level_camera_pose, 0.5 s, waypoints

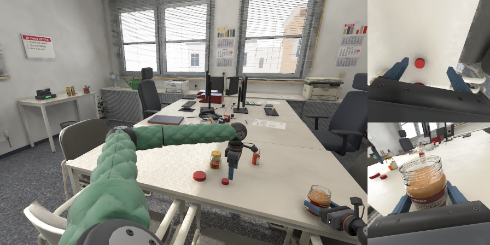R 557 568 627, -20 18 96, 98 0 21, 76. L 241 514 778, 0 100 0, -45 0 -89, 96. Camera 611, 0 32 95, 100 1 0
R639642407480518596598500521076 L560629444500600500455500411096

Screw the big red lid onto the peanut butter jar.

R639642407480518596598500520066 L533634459500600500455500411096
